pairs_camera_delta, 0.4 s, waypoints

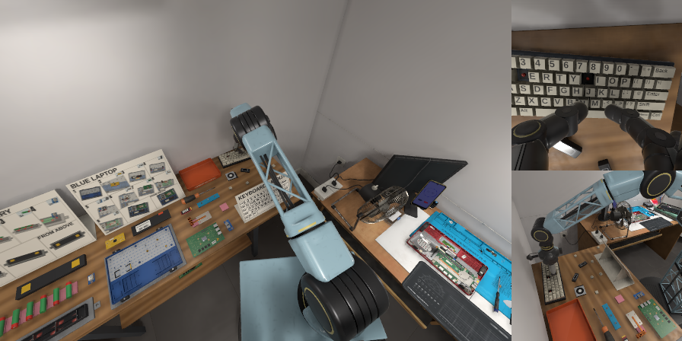R -73 -133 1266, 6 62 78, 89 -39 24, 22, tips 0 -24 176, 30 116 164, 0 21 178, -30 114 166. Camera 956, 0 -64 -77

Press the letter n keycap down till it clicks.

position x=+5 y=+4 z=+11 rotation rx=+0.8 ry=+0.8 rz=-0.7 grip=+1 thumb thumb_x=+0 thumb_y=-1 thumb_z=+0 index index_x=+0 index_y=+7 index_z=-7 middle middle_x=+0 middle_y=+0 middle_z=+0 ring ring_x=+0 ring_y=+7 ring_z=-5
